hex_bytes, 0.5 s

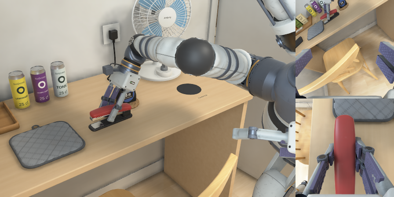R -122 522 861, -43 85 -32, -59 0 81, 34. L 217 374 514, -49 51 71, 86 43 29, 120. Camera 1344, 0 48 88, 100 0 0

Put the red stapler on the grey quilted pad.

87681F7FB800800800FDB800800800800800800000
